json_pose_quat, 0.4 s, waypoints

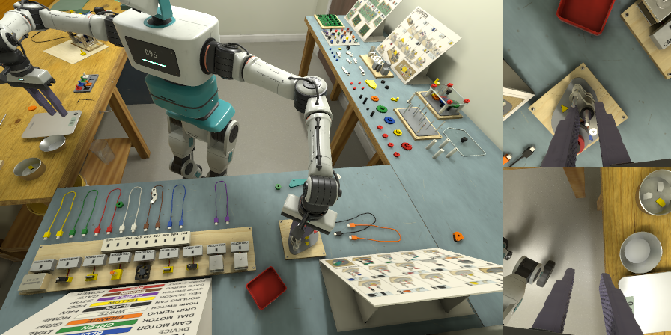R 388 -324 197, 0 0 -100, 32 -95 1, 34. L 401 655 104, 0 0 -100, 0 -100 0, 22. Base. Camera 691 617 782, -54 -23 -81, -43 90 2
{"right": {"position": [0.388, -0.324, 0.197], "rotation": [0.003, 0.986, 0.164, 0.001], "gripper": 0.034}, "left": {"position": [0.401, 0.655, 0.104], "rotation": [0.001, 1.000, 0.002, 0.001], "gripper": 0.022}, "base": [0.000, 0.000, 0.000]}

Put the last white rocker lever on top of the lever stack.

{"right": {"rotation": [-0.001, 0.985, 0.170, 0.004]}, "left": {"position": [0.401, 0.655, 0.108], "gripper": 0.031}, "base": [0.000, 0.000, -0.001]}
